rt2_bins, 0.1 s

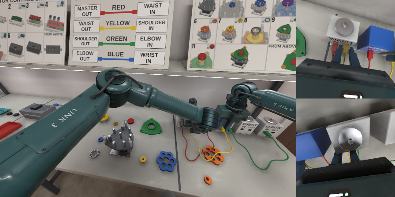R 517 -300 52, 0 0 -100, 1 -100 0, 22. L 511 -134 53, 64 1 -77, 0 -100 0, 22. Base. Camera 118 14 438, 84 13 -53, 16 -99 0

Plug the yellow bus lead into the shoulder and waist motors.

0 128 128 128 128 127 128 188 128 128 128 128 128 128 188 128 128 128
